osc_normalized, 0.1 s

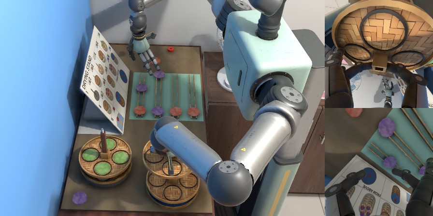R 389 -507 128, -1 0 -100, -58 82 0, 57, tips 0 -38 135, 23 102 129, 0 37 137, -23 102 129. L 351 96 214, -23 -46 -86, 97 -19 -16, 25, tips 0 23 129, 23 -84 142, 0 -19 130, -23 -88 140. Camera 559 983 1332, -13 -69 -71, -99 16 2

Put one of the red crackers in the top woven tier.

[-0.077, -0.127, -0.066, 0.005, 0.002, 0.131, 0.10, 0.000, 0.000, 0.000, 0.000, 0.000, 0.000, 0.000, 0.000, 0.000, 0.000, 0.000, 0.000, 0.098, -0.057, 0.064, -0.005, 0.002, 0.175, 0.83, 0.000, 0.000, 0.000, 0.000, 0.000, 0.000, 0.000, 0.000, 0.000, 0.000, 0.000, 0.000]
